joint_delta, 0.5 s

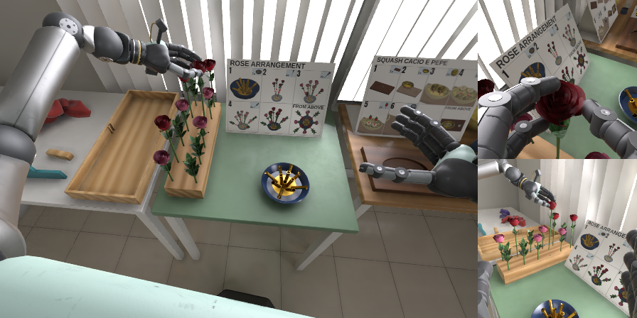R joints -9 37 34 132 -64 20 141, 461 -217 408, 54 84 -7, 84 -52 14, 126, tips 0 -75 145, 23 74 147, 0 74 147, -23 74 147. L joints 57 48 -31 72 -68 12 131, 725 263 360, 51 -73 -46, -84 -54 -8, 44, tips 0 32 145, 23 -7 146, 0 -29 147, -23 -14 146. Torso joints 780. Base. Camera 127 14 739, 59 11 -80, 18 -98 0

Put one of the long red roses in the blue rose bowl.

L494495505536498484522485t500491498i500502499m500507498r500504499
